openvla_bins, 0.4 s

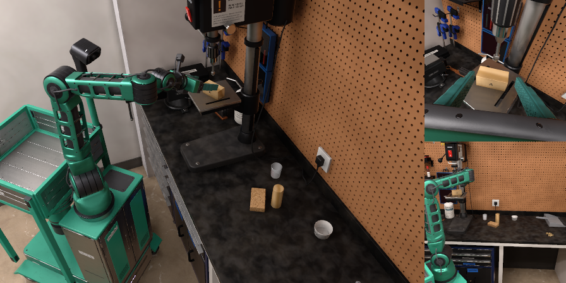R -28 -237 1563, 53 -8 84, 79 40 -46, 90. Camera 1329, -1 -74 -68

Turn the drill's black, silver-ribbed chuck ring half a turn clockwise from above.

132 91 92 165 117 87 179
